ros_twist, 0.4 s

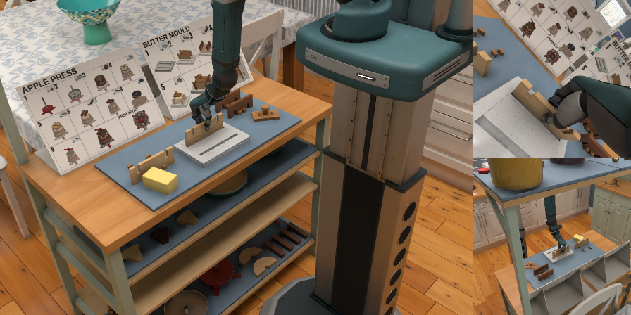R 78 -534 76, -5 2 -100, 8 -100 -2, 5, tips 15 33 125, 21 53 125, 3 52 124. Base. Camera 934 594 961, -54 -61 -59, -73 68 -4

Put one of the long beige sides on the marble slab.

twist: {linear: {x: 0.000, y: -0.001, z: 0.013}, angular: {x: 0.00, y: 0.00, z: 0.00}}
gripper: {position: 0.000}
thumb: {thumb_x: 0.000, thumb_y: 0.000, thumb_z: 0.000}
index: {index_x: 0.000, index_y: 0.000, index_z: 0.000}
middle: {middle_x: 0.000, middle_y: 0.000, middle_z: 0.000}
cmd_vel: {linear: {x: 0.000, y: 0.000}, angular: {z: 0.000}}
